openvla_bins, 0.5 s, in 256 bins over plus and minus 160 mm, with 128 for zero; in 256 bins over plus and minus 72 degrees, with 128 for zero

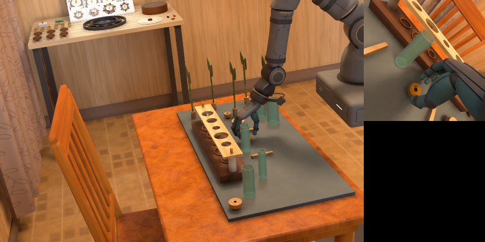R 217 43 1713, 11 89 43, -96 21 -19, 38, tips 12 14 104, 18 65 105, 3 64 105. Base. Camera 845, -11 -89 -43

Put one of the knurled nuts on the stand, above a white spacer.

131 135 130 128 128 128 119 128 128 128 128 128 128 128 128 128 128 128 128
